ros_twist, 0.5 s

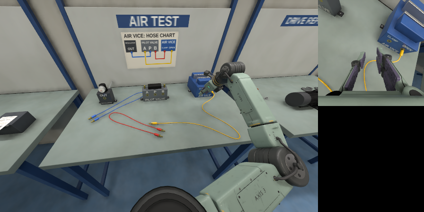R 879 -154 136, 54 21 -81, 67 -70 26, 30. Base. Head 11 40. Camera 239 17 513, 75 15 -64, 20 -98 0

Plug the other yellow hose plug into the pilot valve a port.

twist: {linear: {x: -0.151, y: 0.160, z: -0.011}, angular: {x: 0.00, y: 0.00, z: 0.70}}
gripper: {position: 0.030}
cmd_vel: {linear: {x: 0.000, y: 0.000}, angular: {z: 0.000}}
head: {pan: 0.00, tilt: 0.00}
